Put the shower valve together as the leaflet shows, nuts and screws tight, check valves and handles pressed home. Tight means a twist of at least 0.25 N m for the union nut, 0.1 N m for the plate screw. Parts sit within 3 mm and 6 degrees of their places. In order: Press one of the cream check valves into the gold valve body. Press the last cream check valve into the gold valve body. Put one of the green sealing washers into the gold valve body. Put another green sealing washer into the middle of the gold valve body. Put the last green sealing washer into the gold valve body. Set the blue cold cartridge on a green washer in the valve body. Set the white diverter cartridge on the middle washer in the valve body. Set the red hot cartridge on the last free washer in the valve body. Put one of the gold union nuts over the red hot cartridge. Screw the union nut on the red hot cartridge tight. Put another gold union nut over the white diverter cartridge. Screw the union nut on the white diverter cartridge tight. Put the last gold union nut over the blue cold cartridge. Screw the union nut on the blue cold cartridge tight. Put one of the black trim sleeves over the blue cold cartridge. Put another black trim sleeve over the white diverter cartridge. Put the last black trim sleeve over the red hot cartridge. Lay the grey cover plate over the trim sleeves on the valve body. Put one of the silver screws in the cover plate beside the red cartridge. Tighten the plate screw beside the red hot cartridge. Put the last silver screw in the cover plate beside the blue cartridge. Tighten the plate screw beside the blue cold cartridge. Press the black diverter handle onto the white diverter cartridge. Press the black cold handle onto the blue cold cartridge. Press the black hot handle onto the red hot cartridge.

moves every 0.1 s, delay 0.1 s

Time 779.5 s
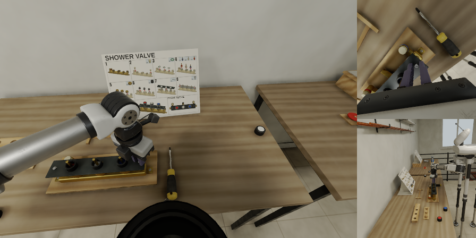C547 R468617313499600500589501455016e412550243 E494547

hold
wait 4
R500500500500500500484
hold
hold
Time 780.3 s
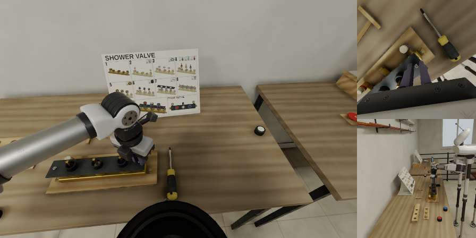C547 R468617313499600501592501460016e413550242 E494547

hold
hold
hold
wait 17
R500500500500506500500
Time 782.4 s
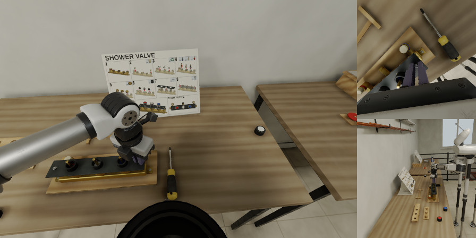C547 R468617313499600501592501460009e413550242 E494547

R500500500499522500500
R500500500499536500500
R500500500500542500500
R500500500500542500500
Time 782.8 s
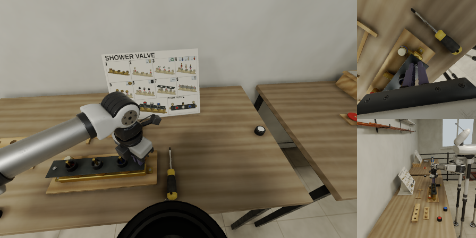C547 R468617313499600500578501437009e412553243 E494547

R500500500500543500500
R500500500500543500500
R500500500500543500500
R500500500500543500500
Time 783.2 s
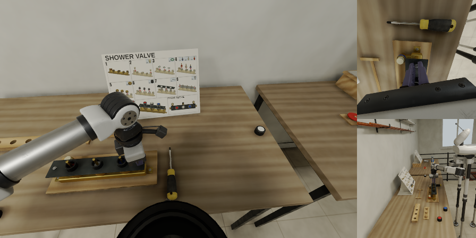C547 R468617313499600501529501404009e410559244 E494547

R500500500500543501500
R500500500500543501500
R500500500500542500500
R500500500500542500500
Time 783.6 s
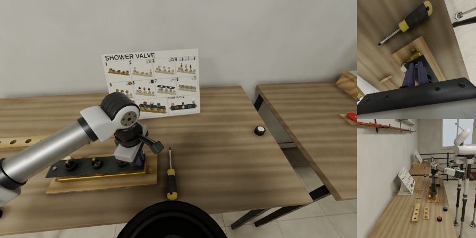C547 R468617313499600501470501405009e409565245 E494547

R500500500500543500500
R500500500500543500500
R500500500499543500500
R500500500500543501500
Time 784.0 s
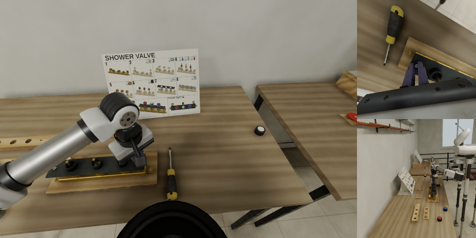C547 R468617313500600501427500432009e408571246 E494547

R500500500500543501500
R500500500500543500500
R500500500499543500500
R500500500500543500500
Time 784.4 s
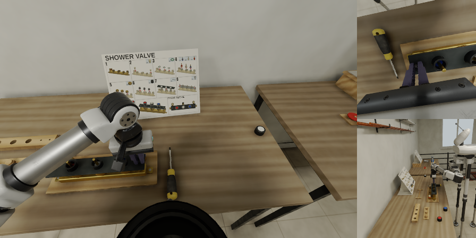C547 R468617313500600501400500493009e408576247 E494547

R500500500500536500500
R500500500500521500500
hold
hold
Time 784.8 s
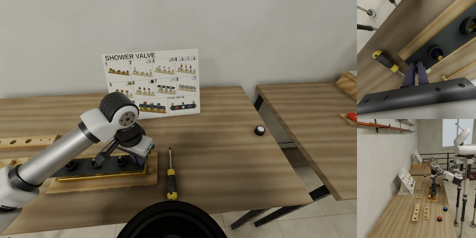C547 R468617313500600501408500540009e408580249 E494547

R500500500500500500514
R500500500500500500508
hold
hold
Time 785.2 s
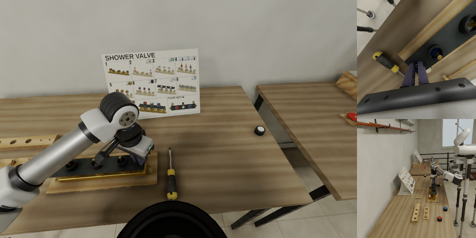C547 R468617313500600501409500541010e408580249 E494547

hold
hold
hold
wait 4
R500500500500495500500
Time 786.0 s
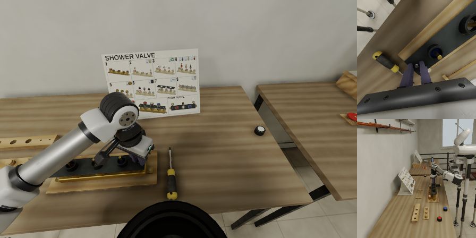C547 R468617313500600501409500540017e408580249 E494547

R500500500500483500500
R500500500500473500500
R500500500500468500500
R500500500500467500500
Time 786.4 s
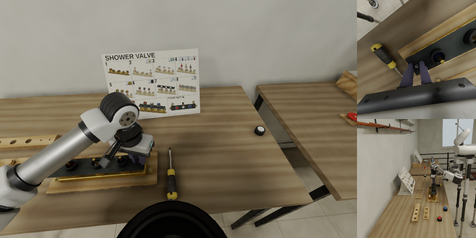C547 R468617313500600501401500516017e408578248 E494547

R500500500500467500500
R500500500500467500500
R500500500501466499500
R500500500501466499500
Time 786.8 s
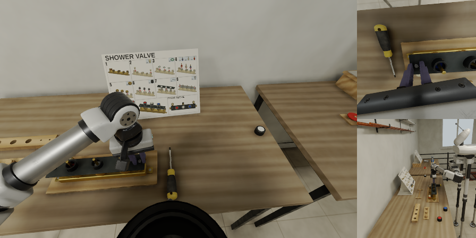C547 R468617313499600501405500470017e408575247 E494547

R500500500500467500500
R500500500500467500500
R500500501500467500500
R500500500500467500500
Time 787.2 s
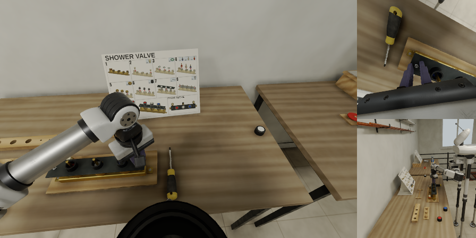C547 R468617313499600501425500434017e408571246 E494547

R500500500500467500500
R500500500500467499500
R500500500501467499500
R500500500501467500500
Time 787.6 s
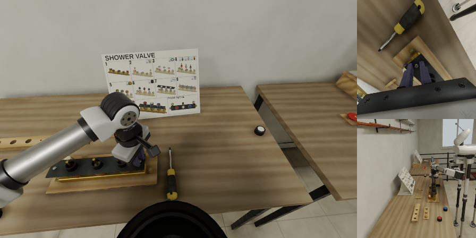C547 R468617313500600501468501405017e409566245 E494547

R500500499500467500500
R500499500500467500500
R500499500500467500500
R500500500500467500500
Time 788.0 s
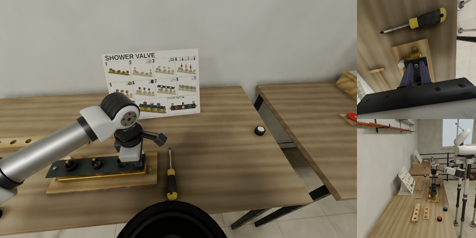C547 R468617313499600501513501401017e409562244 E494547

R500500500500466499500
R500500501501466499500
R500500501501467500500
R500500500500467500500
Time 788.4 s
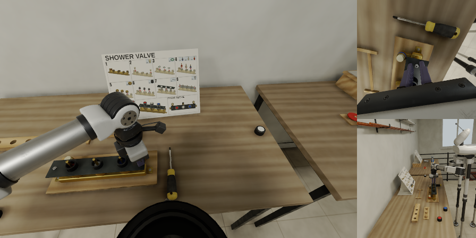C547 R468617314499600501552501415017e410557243 E494547

R500500499500467500500
R500500499500467500500
R500500500500472500500
R500500500500484500500
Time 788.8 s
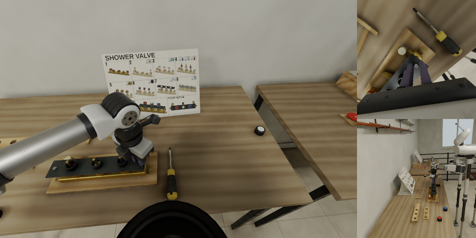C547 R468617313499600500585501447017e412552243 E494547

hold
R500500500
R500500501500500500500
hold
hold
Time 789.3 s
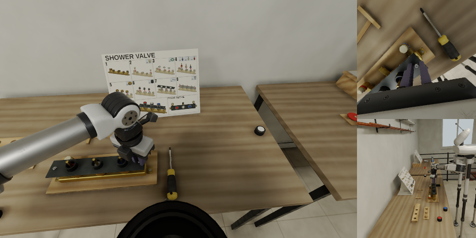C547 R468617313499600500591501459017e412550243 E494547

hold
R500500500500500500483
hold
hold
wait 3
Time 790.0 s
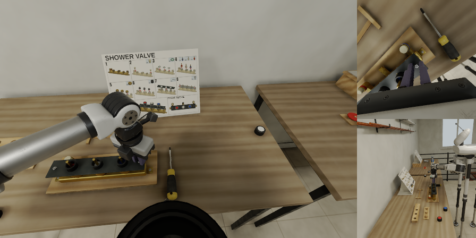C547 R468617313499600500591501460010e412550243 E494547

hold
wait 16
R500500500500506500500
R500500500500522500500
R500500500500536500500
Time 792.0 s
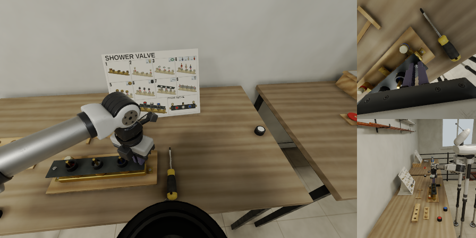C547 R468617313499600500590501457009e412550243 E494547

R500500500500542500500
R500500500500542500500
R500500500500542500500
R500500500500543500500
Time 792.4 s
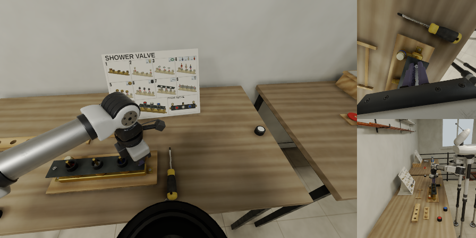C547 R468617313499600501556501417009e411556243 E494547

R500500500500543500500
R500500500500543500500
R500500500500543501500
R500500500500543501500
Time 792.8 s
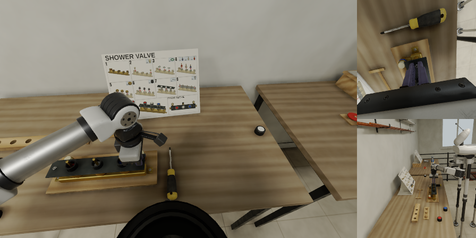C547 R468617313500600501500501400009e409563244 E494547

R499500500500543500500
R499500500499543500500
R499500500500543500500
R500500499500543501500
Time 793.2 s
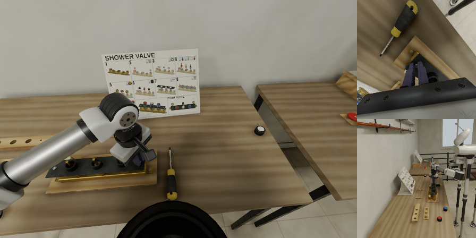C547 R468617313500600501443501418009e408569245 E494547

R500500499500542501500
R500500499500542501500
R500500500499543500500
R500500500499543500500
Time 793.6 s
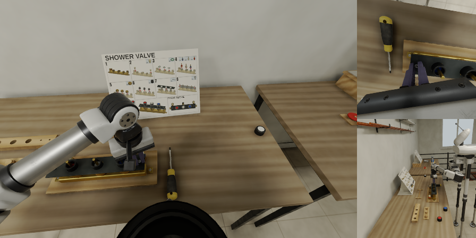C547 R468617313500600501407500463009e408574246 E494547

R500500500500543500500
R500500500500543501500
R500500500500537501500
R500500500500521500500
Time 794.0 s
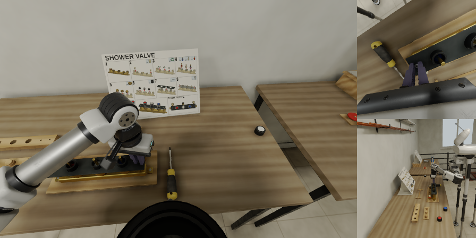C547 R468617313500600501403500522009e408579248 E494547

R500500500500507500500
hold
R500500500500500500500
R500500500500500500515
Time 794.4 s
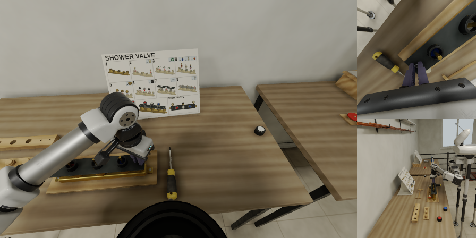C547 R468617313500600501409500540009e408580249 E494547

R500500500500500500507
hold
hold
hold
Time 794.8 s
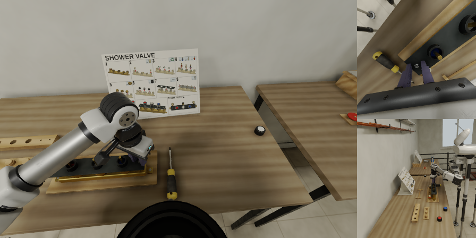C547 R468617313500600501409500541024e408580249 E494547

hold
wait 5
R500500500500495500500
R500500500500483500500
R500500500500473500500
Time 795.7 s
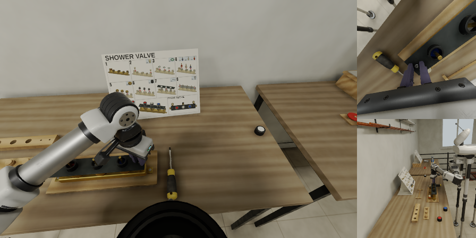C547 R468617313500600501408500539016e408580248 E494547

R500500500500468500500
R500500500500467500500
R500500500500466500500
R500500500500466500500
